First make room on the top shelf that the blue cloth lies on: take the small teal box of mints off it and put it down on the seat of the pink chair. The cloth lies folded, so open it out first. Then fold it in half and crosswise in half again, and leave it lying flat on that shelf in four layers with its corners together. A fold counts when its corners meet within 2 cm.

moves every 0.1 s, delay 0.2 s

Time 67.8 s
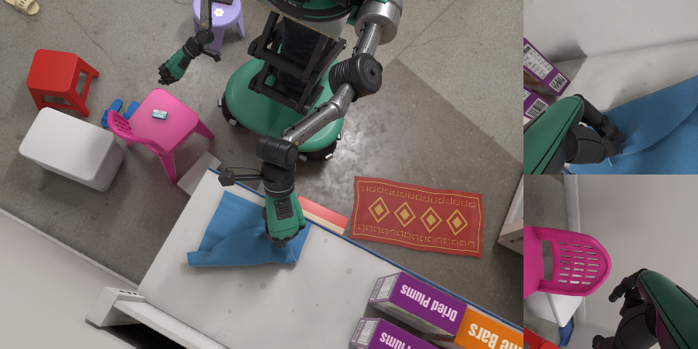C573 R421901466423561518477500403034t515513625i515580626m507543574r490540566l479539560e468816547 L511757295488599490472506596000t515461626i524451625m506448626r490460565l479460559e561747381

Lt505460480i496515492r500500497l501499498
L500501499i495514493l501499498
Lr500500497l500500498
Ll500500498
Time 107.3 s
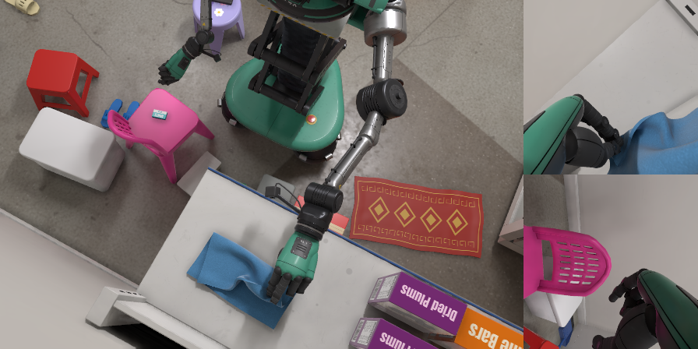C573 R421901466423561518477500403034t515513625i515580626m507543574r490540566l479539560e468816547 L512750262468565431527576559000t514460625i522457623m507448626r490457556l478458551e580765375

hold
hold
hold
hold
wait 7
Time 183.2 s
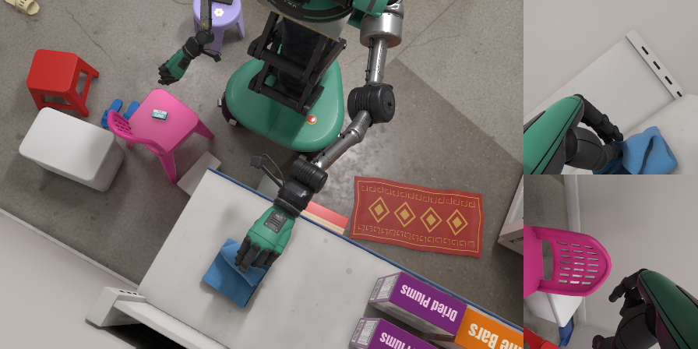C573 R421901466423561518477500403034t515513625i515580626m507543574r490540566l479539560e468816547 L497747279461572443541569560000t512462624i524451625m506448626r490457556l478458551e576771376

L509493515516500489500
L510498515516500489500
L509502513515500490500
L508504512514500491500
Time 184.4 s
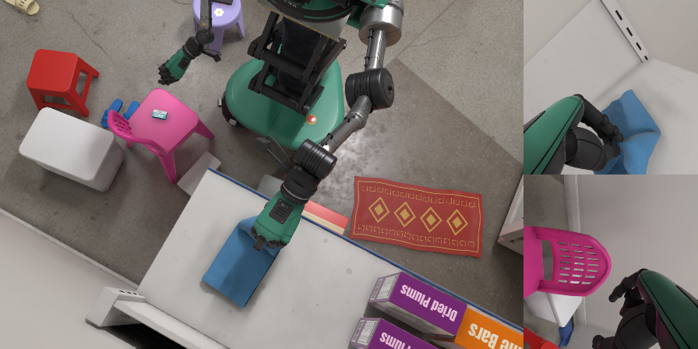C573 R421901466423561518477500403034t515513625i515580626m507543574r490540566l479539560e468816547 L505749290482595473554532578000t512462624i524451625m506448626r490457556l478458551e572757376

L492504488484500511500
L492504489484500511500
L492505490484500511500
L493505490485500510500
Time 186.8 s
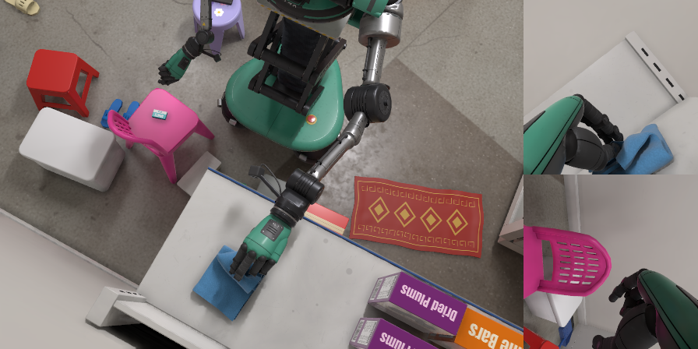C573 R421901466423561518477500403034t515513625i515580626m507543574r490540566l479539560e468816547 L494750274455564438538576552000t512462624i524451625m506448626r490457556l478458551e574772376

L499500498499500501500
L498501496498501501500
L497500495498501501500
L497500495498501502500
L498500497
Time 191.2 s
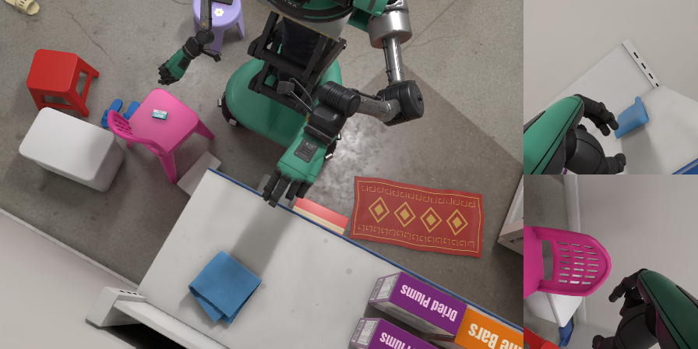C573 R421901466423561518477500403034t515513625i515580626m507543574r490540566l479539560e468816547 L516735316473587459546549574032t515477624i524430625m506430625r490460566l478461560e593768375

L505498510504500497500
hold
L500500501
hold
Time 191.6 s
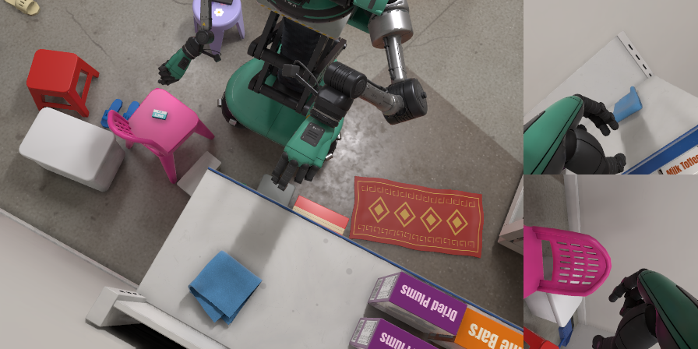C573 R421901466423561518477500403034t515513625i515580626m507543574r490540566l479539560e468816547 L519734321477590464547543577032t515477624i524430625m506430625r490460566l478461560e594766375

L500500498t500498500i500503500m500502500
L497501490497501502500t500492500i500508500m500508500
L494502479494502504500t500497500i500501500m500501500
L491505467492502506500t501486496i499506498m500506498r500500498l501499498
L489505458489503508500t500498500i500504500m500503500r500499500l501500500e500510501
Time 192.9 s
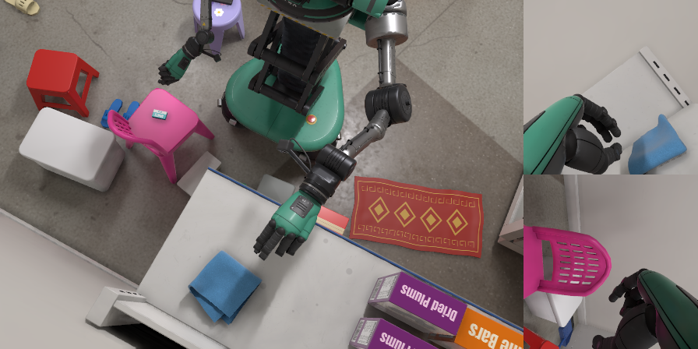C573 R421901466423561518477500403034t515513625i515580626m507543574r490540566l479539560e468816547 L506738281453565441540576552005t515462623i523442625m506442624r490460565l479461559e586772375

L487512480
L488512484
L492508491
hold
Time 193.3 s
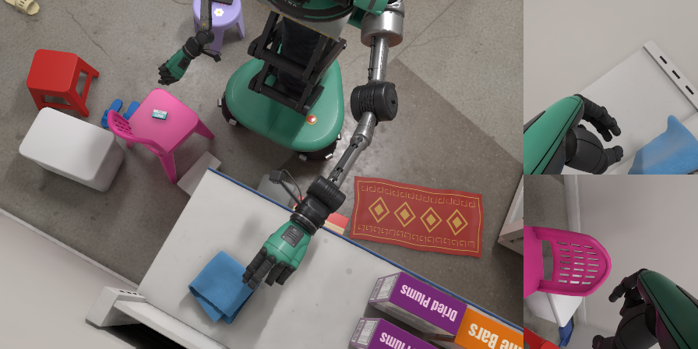C573 R421901466423561518477500403034t515513625i515580626m507543574r490540566l479539560e468816547 L501743269449558437536581545012t515467625i524440625m506440625r490460566l479461560e576768376

hold
hold
L500500500
L500502500
L500504500
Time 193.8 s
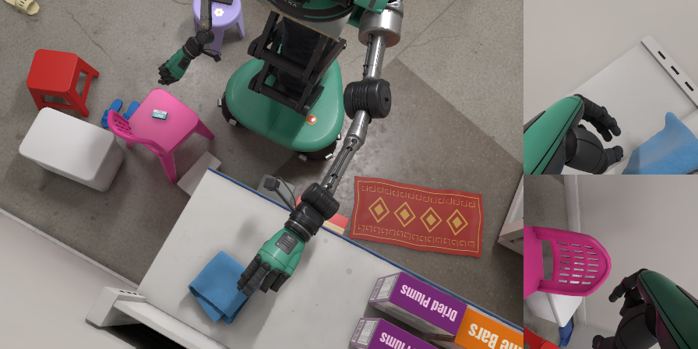C573 R421901466423561518477500403034t515513625i515580626m507543574r490540566l479539560e468816547 L499745267449558436536582545012t515467625i524440625m506440625r490460566l479461560e572765376

L501505500501501499500
L501505500503501498500
L500505500503500498500
L500505501
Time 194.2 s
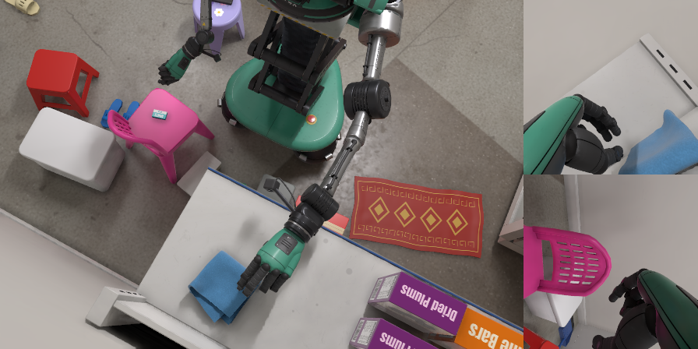C573 R421901466423561518477500403034t515513625i515580626m507543574r490540566l479539560e468816547 L499747267449558437537581545012t515467625i524440625m506440625r490460566l479461560e572766376

L500505501503500498500
L501504501504500497500
L501503502503500497500
L502504502
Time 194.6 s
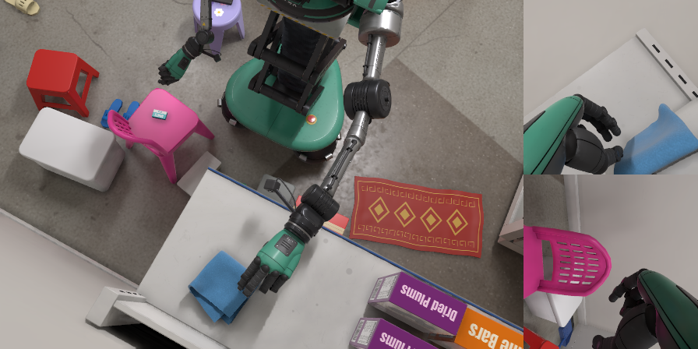C573 R421901466423561518477500403034t515513625i515580626m507543574r490540566l479539560e468816547 L499749267451562439539578549012t515467625i524440625m506440625r490460566l479461560e572766376

L501504500
L500504499
L498503498
L498504498
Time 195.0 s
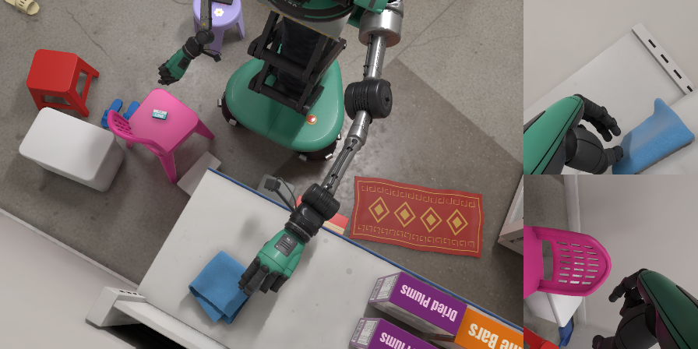C573 R421901466423561518477500403034t515513625i515580626m507543574r490540566l479539560e468816547 L499751267453565441541576551012t515467625i524440625m506440625r490460566l479461560e572766376

L498502499
hold
hold
hold
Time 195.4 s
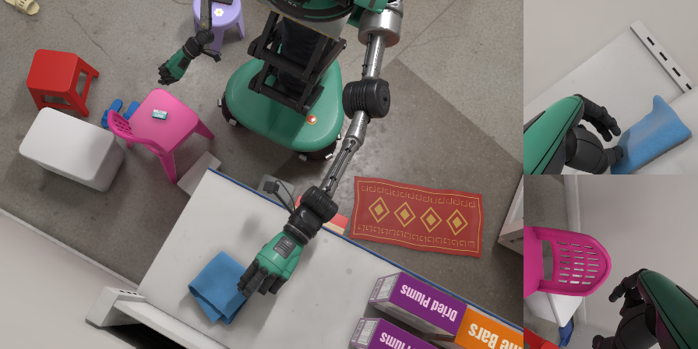C573 R421901466423561518477500403034t515513625i515580626m507543574r490540566l479539560e468816547 L499753267452565441541576551012t515466625i524440625m506440625r490460566l479461560e571765377

L501501500
L501502500
L500503500
L500503500t500501499
L500503500
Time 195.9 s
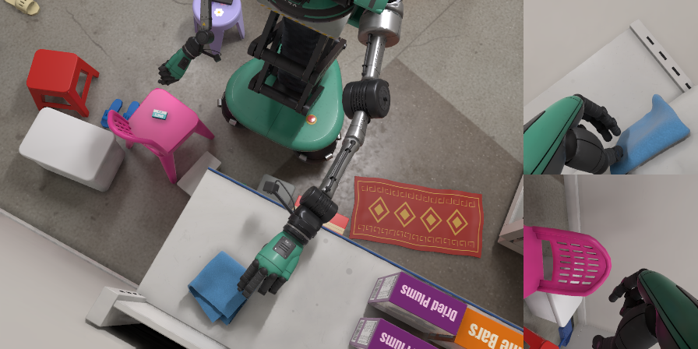C573 R421901466423561518477500403034t515513625i515580626m507543574r490540566l479539560e468816547 L499753267452565441541576551011t515466625i524440625m506440625r490460566l479461560e571766376

L500504500
L500504500
L500504500t500502501
L500499500t500503501
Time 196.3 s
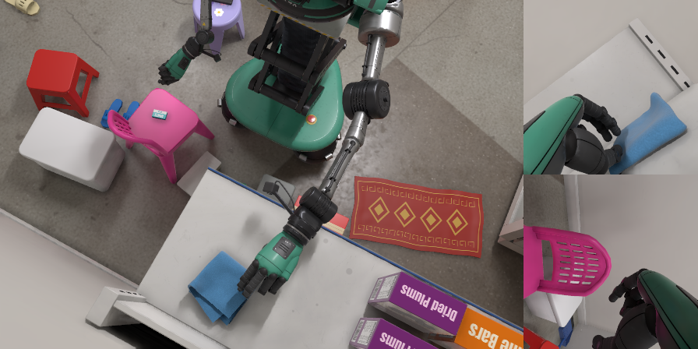C573 R421901466423561518477500403034t515513625i515580626m507543574r490540566l479539560e468816547 L499754267452565441541576551010t515465623i524440625m506440625r490460566l479461560e572767376

Lt500504502
hold
Lt500504501
Lt500504501
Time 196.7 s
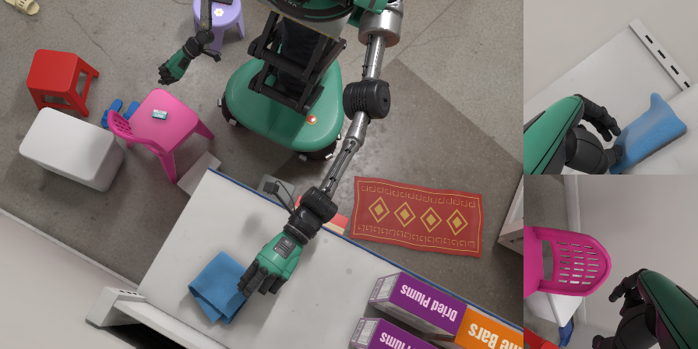C573 R421901466423561518477500403034t515513625i515580626m507543574r490540566l479539560e468816547 L499754267452565441541576551011t515466624i524440625m506440625r490460566l479461560e572767376

hold
L501501501501499500500t500504501
L508501507502497499500
L515501512503494498500t500505501
L519501515504492498500
L520501517504491498500
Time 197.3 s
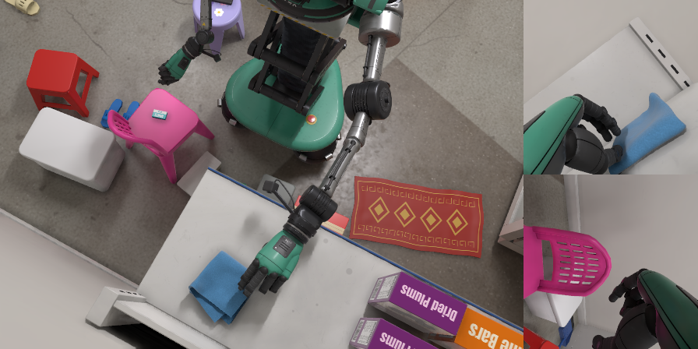C573 R421901466423561518477500403034t515513625i515580626m507543574r490540566l479539560e468816547 L500754268454566441541575552011t515466624i524440625m506440625r490460566l479461560e574769376

L520501517504491498500
L519502517504491498500
L519502517505491497500t499506502
L517501518505491497500
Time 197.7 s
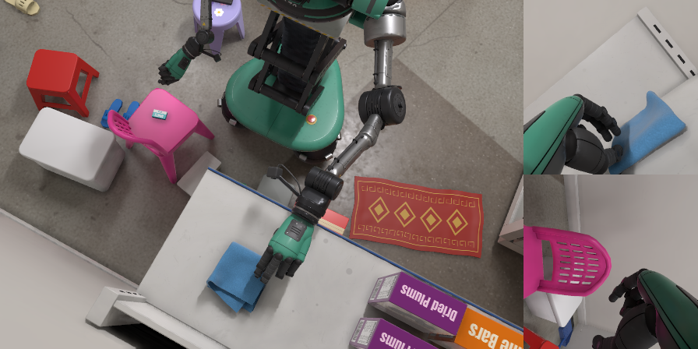C573 R421901466423561518477500403034t515513625i515580626m507543574r490540566l479539560e468816547 L509755275464570439535571561011t516465624i524440625m506440625r490460566l479461560e585777376

L512500520505490498500t499507502
L505501523506489498500t499508501
L495501523505489499500
L486501522505490501500
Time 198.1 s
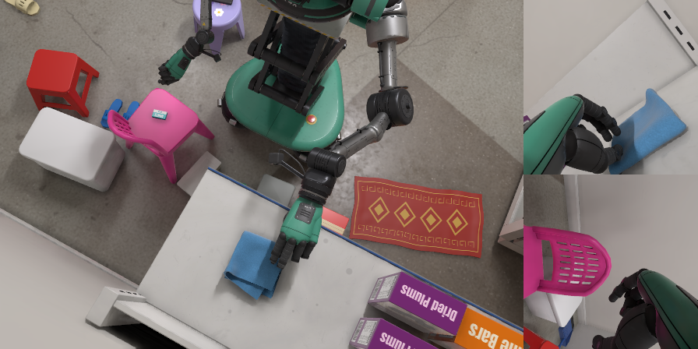C573 R421901466423561518477500403034t515513625i515580626m507543574r490540566l479539560e468816547 L517755284476576439526565571010t515465625i524440625m506440625r490460566l479461560e590781377

L480500520504491502500
L478500519504492501500
L478500518504493501500
L478500518504493502500
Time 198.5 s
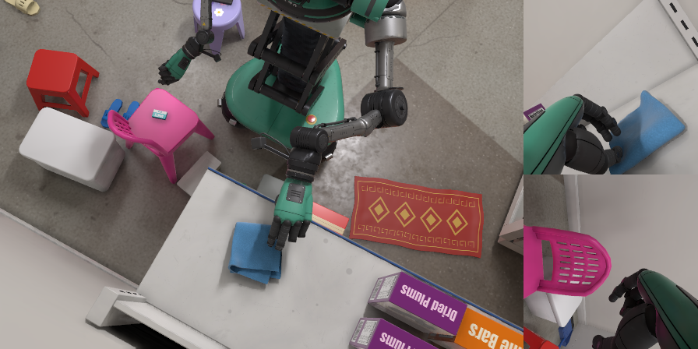C573 R421901466423561518477500403034t515513625i515580626m507543574r490540566l479539560e468816547 L512754293483579441514561578012t514467624i524440625m506440625r490460566l479461560e583781377

L478500518504492502500
L478499518503492501500
L478498518503493501500t501505501
L479498518503493501500t501504501
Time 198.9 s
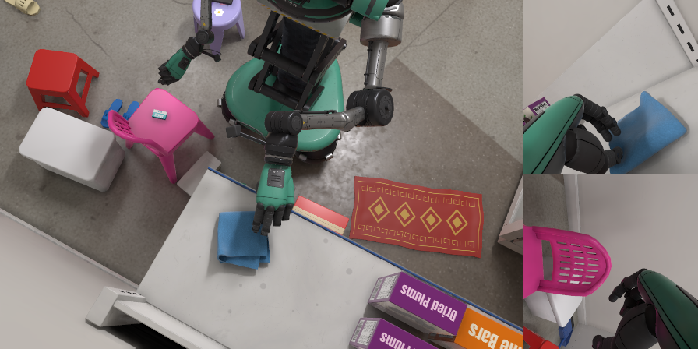C573 R421901466423561518477500403034t515513625i515580626m507543574r490540566l479539560e468816547 L505754300487581443504558581013t514468624i524440625m506440625r490460566l479461560e576780377

L481498517503493501500t502503501
L484499514503494501500
L491499508502496501500t501501501
Lt501500500
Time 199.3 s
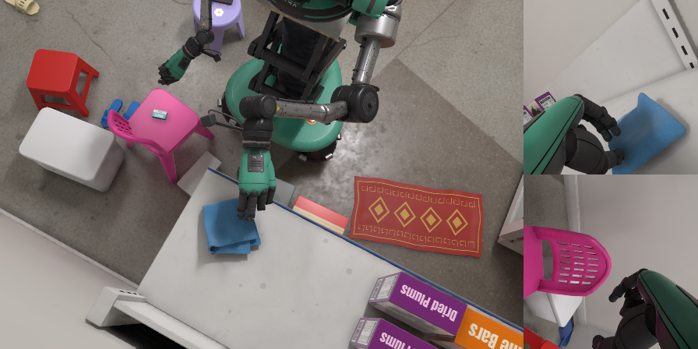C573 R421901466423561518477500403034t515513625i515580626m507543574r490540566l479539560e468816547 L496753309492584446493554584015t515470625i524440625m506440625r490460566l479461560e563776380

Lt500499500
Lt500499500
L500498500t500499500
L500490500
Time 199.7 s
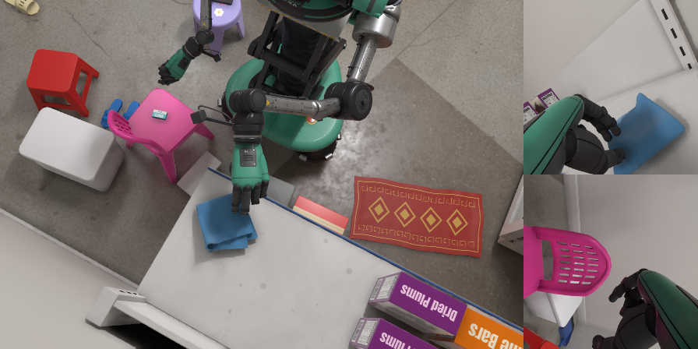C573 R421901466423561518477500403034t515513625i515580626m507543574r490540566l479539560e468816547 L494753310492584447491553584014t516469625i524440625m506440625r490460566l479461560e562776380

L500483498500501500500t499499499
L501483494500503499500
L502488489501507498500t499499499
L502493483502511498500t500499500
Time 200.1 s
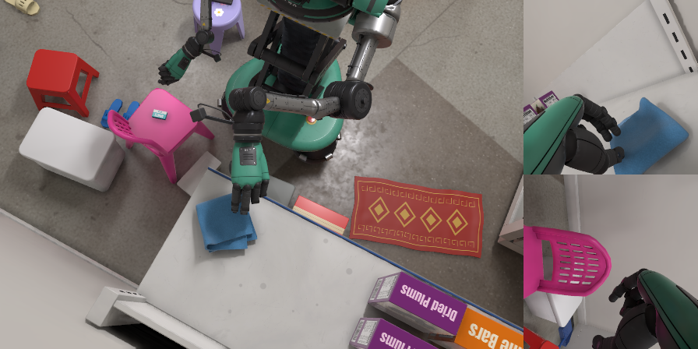C573 R421901466423561518477500403034t515513625i515580626m507543574r490540566l479539560e468816547 L494750310492584447491553585013t516468625i524440625m506440625r490460566l479461560e561773380

L503497478503514497500
L503499476503515496500
L503499475503516496500
L503500474503516496500
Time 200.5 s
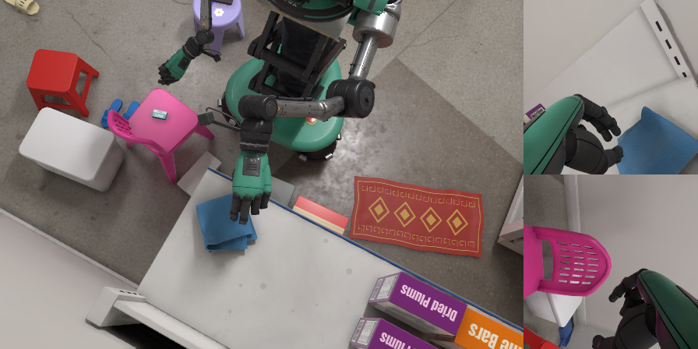C573 R421901466423561518477500403034t515513625i515580626m507543574r490540566l479539560e468816547 L495747303488586451506550586012t515467624i524440625m506440625r490460566l479461560e563770379

L503499475503516496500
L503500477503516497500
L502500480502514497500
L502502485501510498500
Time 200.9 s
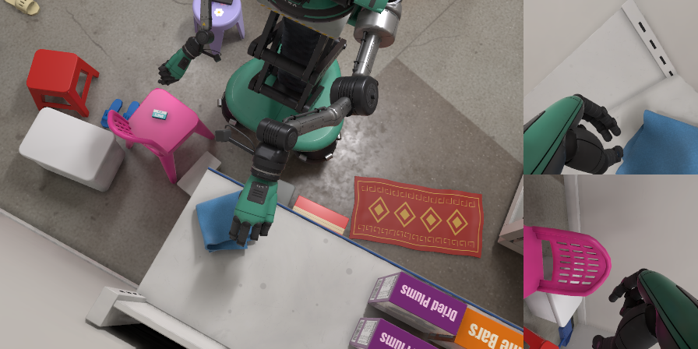C573 R421901466423561518477500403034t515513625i515580626m507543574r490540566l479539560e468816547 L496747291483590460532543584012t515467625i524440625m506440625r490460566l479461560e564761379

L501504490501506499500
hold
L500501498
hold
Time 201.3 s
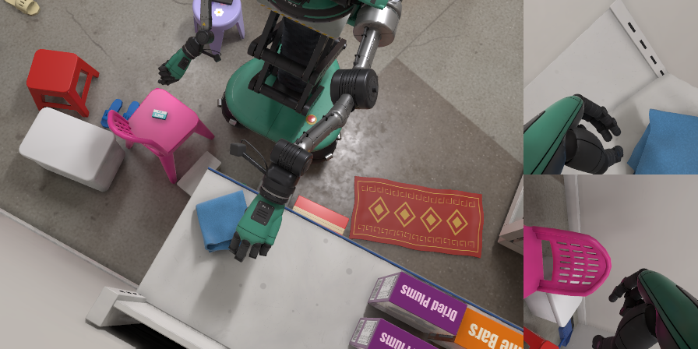C573 R421901466423561518477500403034t515513625i515580626m507543574r490540566l479539560e468816547 L496748286481592465544540580012t515467625i524440625m506440625r490460566l479461560e562756380

hold
hold
L500502500
L500504500
L500505499
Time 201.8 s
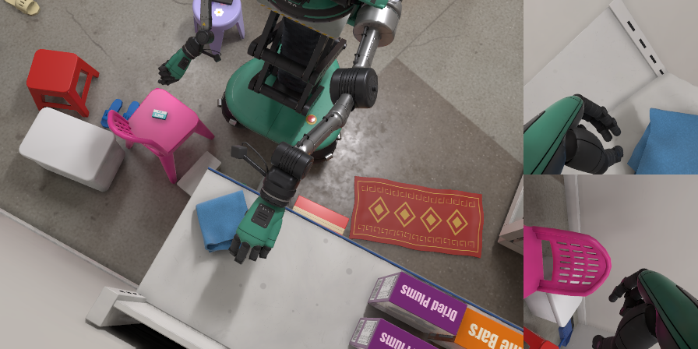C573 R421901466423561518477500403034t515513625i515580626m507543574r490540566l479539560e468816547 L496748286481591464544540580012t515467625i524440625m506440625r490460566l479461560e562756380

L500506499
L500506499
L499505500
L500505500
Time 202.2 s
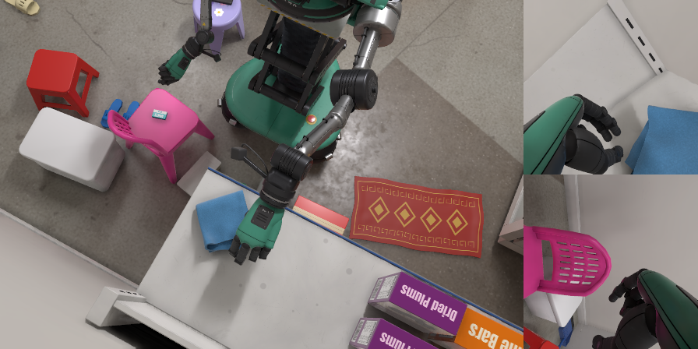C573 R421901466423561518477500403034t515513625i515580626m507543574r490540566l479539560e468816547 L496750285481591464544540580012t515467625i524440625m506440625r490460566l479461560e562758379

L500505500
L500505499
L500505499
L500506500
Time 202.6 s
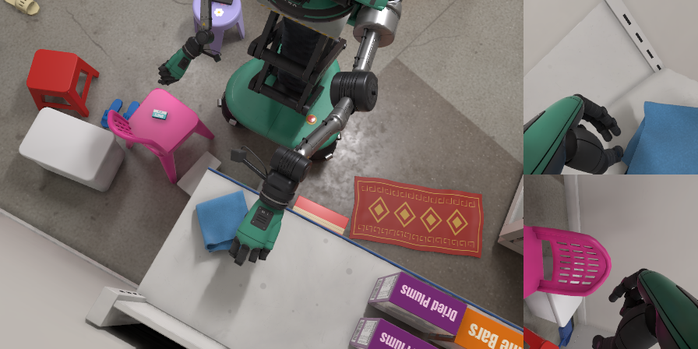C573 R421901466423561518477500403034t515513625i515580626m507543574r490540566l479539560e468816547 L496753285481591464544540580012t515467625i524440625m506440625r490460566l479461560e563760379

L500505500
L500505500
L500505500
L500505500
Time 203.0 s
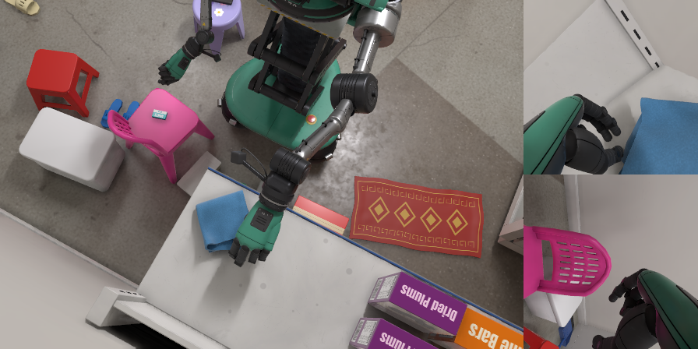C573 R421901466423561518477500403034t515513625i515580626m507543574r490540566l479539560e468816547 L496755285481591464544540580012t515467625i524440625m506440625r490460566l479461560e563762379

L500505500
L500506501
L500499500
hold
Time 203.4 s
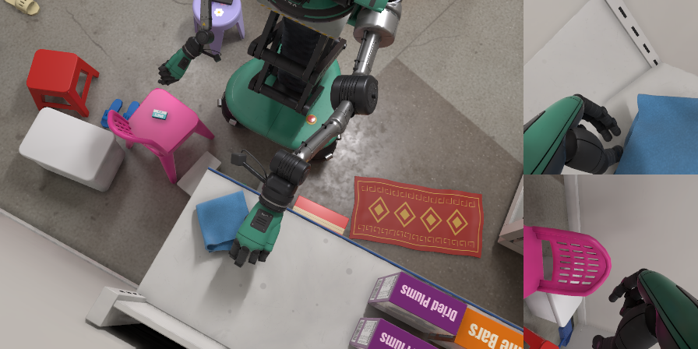C573 R421901466423561518477500403034t515513625i515580626m507543574r490540566l479539560e468816547 L496757285480591464544541580011t515465624i524440625m506440625r490460566l479461560e564764378

Lt500503500
hold
hold
hold
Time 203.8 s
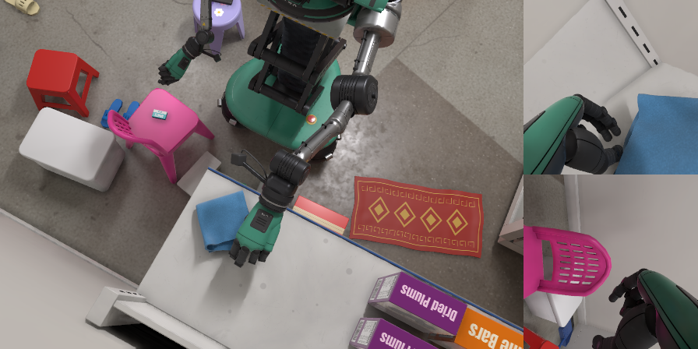C573 R421901466423561518477500403034t515513625i515580626m507543574r490540566l479539560e468816547 L496757285481591465544540580012t515466624i524440625m506440625r490460566l479461560e564763379

L502500502500499500500t500501501
L507500507500495501500
L511501512500492502500
L514501515501491502500
L514501515501491502500
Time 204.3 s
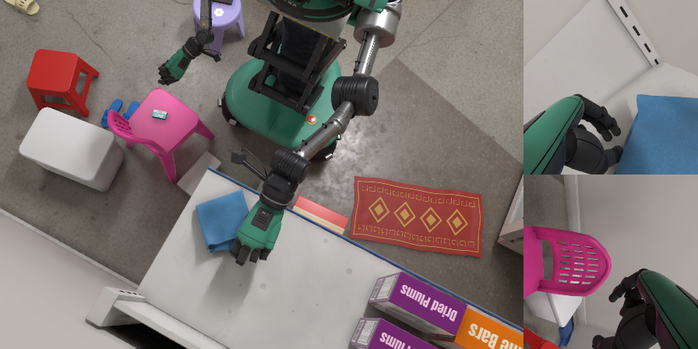C573 R421901466423561518477500403034t515513625i515580626m507543574r490540566l479539560e468816547 L497757286481591464541541582012t515467624i524440625m506440625r490460566l479461560e565765378

L514502515501490502500
L514502515501490501500
L514502515502490501500
L514501514502491501500t499504501
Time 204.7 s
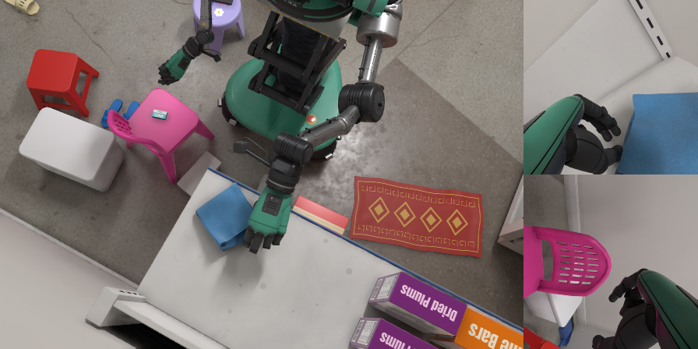C573 R421901466423561518477500403034t515513625i515580626m507543574r490540566l479539560e468816547 L504757293483591461526542587010t515465624i524440625m506440625r490460566l479461560e572775377

L513501513501492501500
L510501510501493501500
L506501505t499505501
Lt498505501
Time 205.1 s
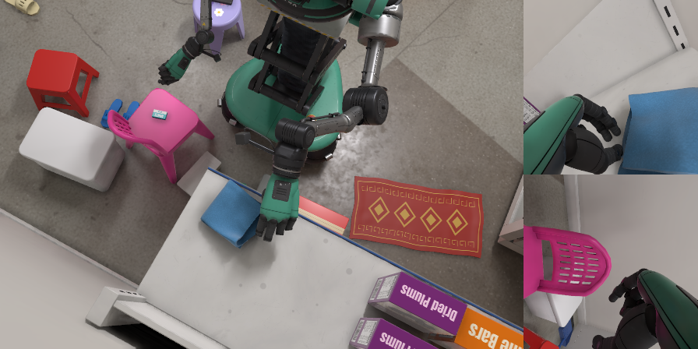C573 R421901466423561518477500403034t515513625i515580626m507543574r490540566l479539560e468816547 L509757298486591461515541590010t516465624i524440625m506440625r490460566l479461560e574778377

Lt498506501
hold
L500497500500500500500t498510500i500496500m500496500
L499490500t498515500i500493500m500493500
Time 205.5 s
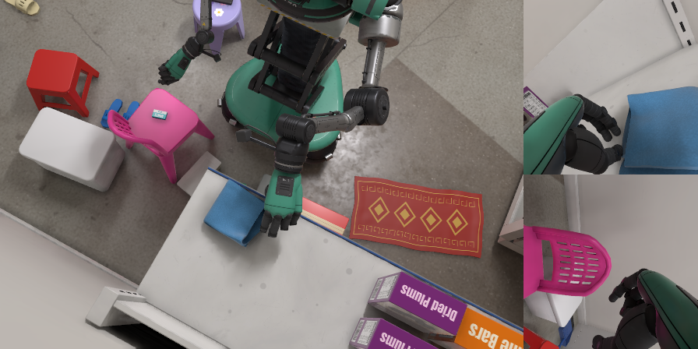C573 R421901466423561518477500403034t515513625i515580626m507543574r490540566l479539560e468816547 L510757300487591461512541591011t515465624i524440625m506440625r490460566l479461560e574778377

L499485499500502500500t499514500
L498487499501506498500t500506500
L498492499503510497500t501497500
L498496499504513496500t501494500
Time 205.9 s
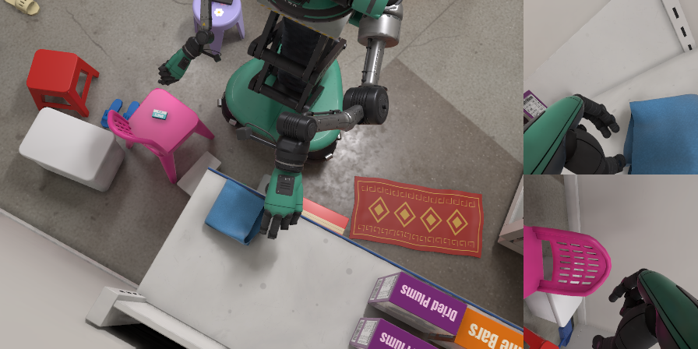C573 R421901466423561518477500403034t515513625i515580626m507543574r490540566l479539560e468816547 L510753300487591462514540591031t514479624i524433625m506433625r490460566l479461560e573776377

L499496499505515496500t501495500
L498496499505517496500
L498497499505517496500
L498498499506517495500
